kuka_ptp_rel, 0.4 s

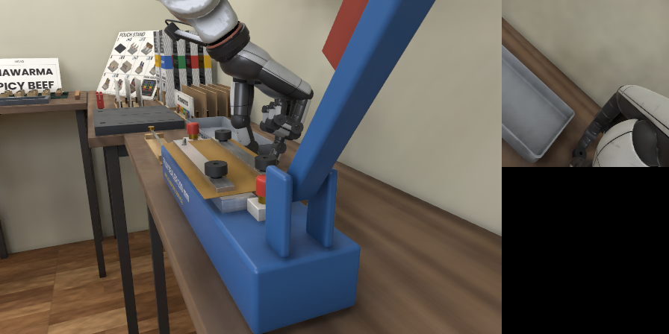R joints -2 7 99 -4 43 -23, 676 60 23, 0 0 -100, 99 16 0, 6, tips 23 47 176, 22 84 178, 10 64 89, -15 61 80, -31 59 72. Torso joints 203. Base. Camera 411 -507 205, 37 88 -31, 92 -39 0

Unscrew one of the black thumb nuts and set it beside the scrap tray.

PTP_REL {A1 -0.11, A2 0.07, A3 0.28, A4 0.07, A5 -0.43, A6 0.22}
GRIP(0.0)
